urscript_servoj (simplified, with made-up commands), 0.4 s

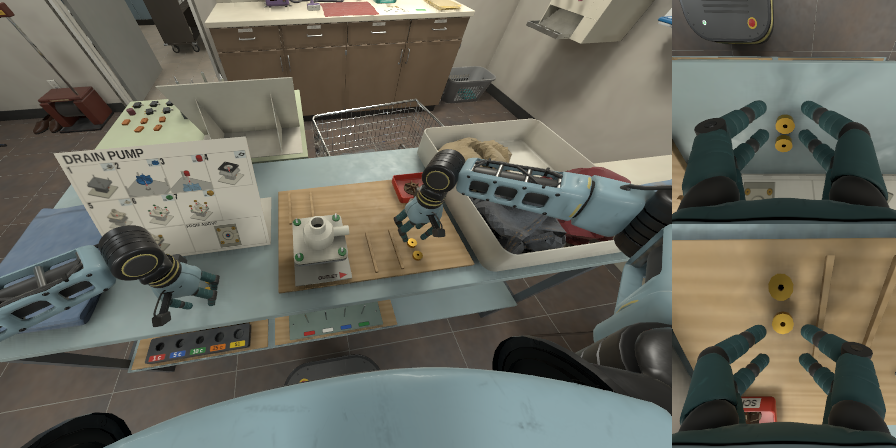R joints 78 65 -94 109 80 -77 -44, 437 -277 55, 0 0 -100, 0 100 0, 35, tips 19 -26 131, 19 25 131, -19 25 131, -19 -25 131. L joints 58 79 -81 129 71 -77 -38, 344 286 43, 0 0 -100, 0 100 0, 35, tips 19 25 131, 19 -26 131, -19 -25 131, -19 25 131. Torso joints 713. Base. Head -9 54. Camera 125 -11 583, 57 -9 -82, -15 -99 0
right: servoj([1.3534, 1.1264, -1.6436, 1.9050, 1.3937, -1.3463, -0.7660])
right: rq_move(175)
right: set_thumb([0.019, -0.026, 0.131])
right: set_index([0.019, 0.025, 0.131])
right: set_middle([-0.019, 0.025, 0.131])
right: set_ring([-0.019, -0.025, 0.131])
left: servoj([1.0170, 1.3842, -1.4174, 2.2595, 1.2374, -1.3354, -0.6652])
left: rq_move(175)
left: set_thumb([0.019, 0.025, 0.131])
left: set_index([0.019, -0.026, 0.131])
left: set_middle([-0.019, -0.025, 0.131])
left: set_ring([-0.019, 0.025, 0.131])
set_torso([0.713])
set_base([0.000, 0.000, 0.0000])
set_head([-0.1515, 0.9506])

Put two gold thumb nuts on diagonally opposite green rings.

right: servoj([1.3464, 1.1234, -1.6473, 1.9013, 1.3853, -1.3370, -0.7646])
right: rq_move(174)
right: set_index([0.019, 0.026, 0.131])
right: set_middle([-0.019, 0.026, 0.131])
right: set_ring([-0.019, -0.026, 0.131])
left: servoj([1.0104, 1.3819, -1.4226, 2.2539, 1.2280, -1.3281, -0.6683])
left: rq_move(173)
left: set_thumb([0.019, 0.026, 0.131])
left: set_index([0.019, -0.026, 0.132])
left: set_middle([-0.019, -0.026, 0.132])
left: set_ring([-0.019, 0.026, 0.131])
set_base([0.000, 0.000, 0.0001])
